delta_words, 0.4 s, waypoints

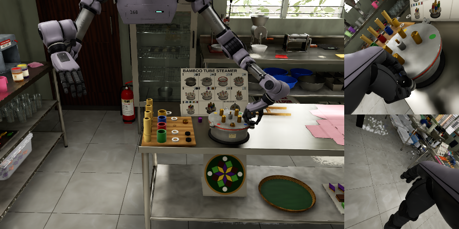R -364 392 1059, 0 100 0, 68 0 -73, 96, tips 15 -12 123, 26 105 124, 5 106 125, -16 106 122, -40 102 103. L 413 686 1375, 0 100 -2, 94 0 -34, 24, tips 16 -26 124, 22 -66 125, 5 -64 125, -12 -43 57, -28 -40 52. Base. Camera 806, 0 43 90, 100 0 0

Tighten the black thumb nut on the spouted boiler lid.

R right 0 tipaway 0t500500500i500500500r500500500 L right 0 tipaway 1 cw 27 tipright 1 close 15t500491498i500505498m500501500r500500499l500500499 B500500500
